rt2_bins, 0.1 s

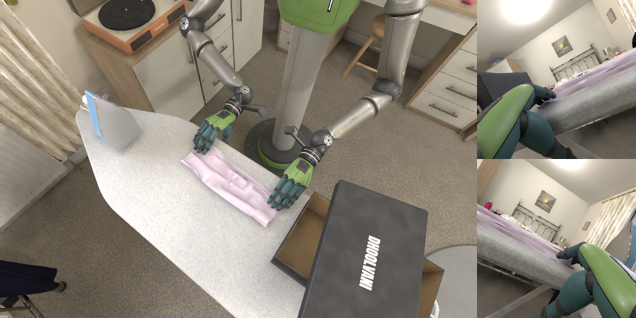R 587 -87 851, 71 3 -70, 69 -18 70, 96, tips 15 -12 123, 21 103 125, 4 107 125, -13 107 122, -28 104 102. L 628 172 851, 69 -19 -70, -71 -4 -70, 96, tips 15 13 123, 21 -106 124, 4 -107 125, -13 -107 121, -28 -105 102. Camera 900 217 1588, -39 -25 -89, -51 86 -2

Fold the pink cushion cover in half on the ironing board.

0 128 128 127 128 128 128 0 128 128 128 128 128 128 128 128 128 128 128 128 128 128 128 128 128 127 128 128 128 0 128 128 128 128 128 128 128 128 128 128 128 128 128 128 128
